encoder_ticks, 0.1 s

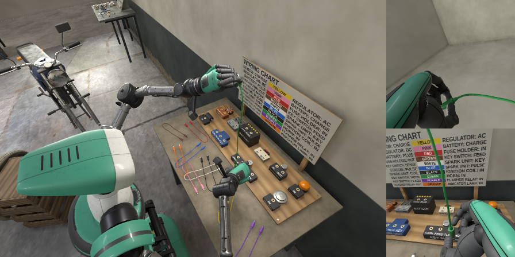R joints 86 59 -71 120 52 -48 93, 566 -71 198, 21 66 -72, 98 -17 12, 11, tips 18 29 106, 17 65 108, 6 43 74, -9 40 66, -21 39 60. L joints 134 37 -91 93 -20 -14 89, 588 -36 621, 91 -42 0, 27 58 -77, 0, tips 18 -37 105, 19 -57 107, 7 -45 63, -10 -43 56, -22 -41 51. Torso joints 205. Base. Camera 224 -464 984, 26 64 -72, 89 -45 -8
3023,2717,1237,3408,2637,1497,3104,11,18,29,106,17,65,108,6,43,74,-9,40,66,-21,39,60,3570,2467,1016,3107,1823,1890,3056,0,18,-37,105,19,-57,107,7,-45,63,-10,-43,56,-22,-41,51,205,0,0,2048

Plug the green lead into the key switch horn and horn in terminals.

3024,2717,1237,3407,2638,1496,3103,4,18,33,106,18,61,108,6,43,74,-9,40,66,-21,39,59,3570,2467,1016,3107,1823,1889,3057,0,20,-51,98,23,-40,93,7,-45,62,-10,-43,55,-21,-41,52,205,0,0,2048
